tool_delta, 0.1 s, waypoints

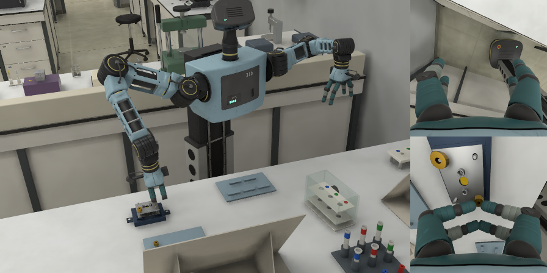R -197 936 1261, 13 99 3, -22 0 98, 5, tips 19 -11 109, 19 11 109, -19 6 107, -19 -6 108. L 536 777 1734, 0 100 0, -81 0 -59, 112, tips 19 66 131, 19 -66 131, -19 -66 131, -19 66 131. Base. Camera 988, -2 48 88, 100 4 0

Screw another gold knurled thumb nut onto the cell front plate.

R505487500510499578495t500506496i500492495m500495497r500505496 L500501500 B500500500
